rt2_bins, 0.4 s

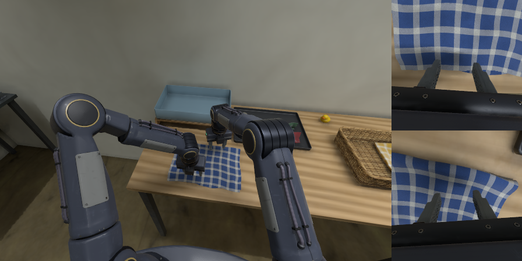R 615 -16 58, 5 -2 -100, 26 -96 3, 55. L 456 80 57, 15 -6 -99, -3 -100 5, 55. Base. Head 8 45. Camera 55 12 725, 70 10 -71, 14 -99 0

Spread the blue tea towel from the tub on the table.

0 141 161 111 131 138 75 128 130 96 113 137 129 130 128 128 128 128 128 128
